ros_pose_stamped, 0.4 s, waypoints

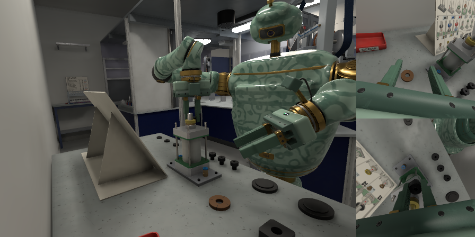R 463 -110 1012, 1 0 -100, -87 50 -1, 23. L 533 111 985, 60 -67 -44, -74 -67 0, 57. Base. Camera 893 317 1125, -64 -74 -18, -75 66 -5
right_pose: {position: {x: 0.4632, y: -0.1099, z: 1.0122}, orientation: {x: -0.501, y: 0.866, z: -0.001, w: 0.004}}
right_gripper: {position: 0.0233}
left_pose: {position: {x: 0.5326, y: 0.1111, z: 0.9852}, orientation: {x: 0.774, y: -0.345, z: 0.485, w: 0.216}}
left_gripper: {position: 0.0565}
base: {forward: 0.0000, left: 0.0000, turn_left: 0.000}

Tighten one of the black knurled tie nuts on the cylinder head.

right_pose: {position: {x: 0.4627, y: -0.1100, z: 1.0127}, orientation: {x: -0.479, y: 0.878, z: 0.000, w: 0.005}}
right_gripper: {position: 0.0332}
left_pose: {position: {x: 0.5324, y: 0.1109, z: 0.9853}, orientation: {x: 0.774, y: -0.345, z: 0.485, w: 0.216}}
base: {forward: -0.0001, left: 0.0000, turn_left: 0.000}
